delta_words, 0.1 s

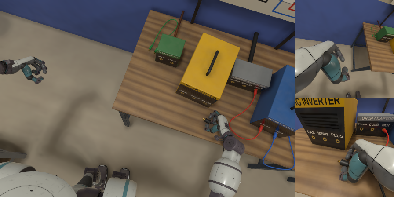R 408 1373 239, -48 85 22, 40 -1 92, 19, tips 24 30 133, 26 85 135, 9 54 93. L -503 1112 423, 56 74 -37, -6 -40 -91, 13, tips 24 -35 133, 26 -82 135, 9 -55 93. Base. Camera 1381, 3 96 27, 100 -3 0

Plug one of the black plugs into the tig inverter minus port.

R right 0 tipaway 0 open 1t500500500i500500500m500500500 L right 0
